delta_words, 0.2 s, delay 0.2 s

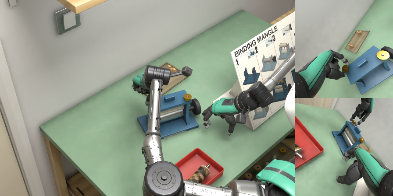R 246 1084 963, 0 100 0, -86 0 50, 59, tips 15 10 124, 24 84 126, 6 84 125, -10 40 66, -21 39 60. L 17 1012 1031, 0 100 0, 29 0 -96, 3, tips 0 -34 124, 30 -59 126, 7 -44 70, -10 -40 63, -22 -40 57. Base. Camera 1967, 0 70 71, 100 -1 0

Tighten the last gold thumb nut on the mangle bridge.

R open 1t500501500i500499500m500499500r500500500l500500500 L right 0 open 14t512510500i489491500m500500500r500500499l500500500 B500500500
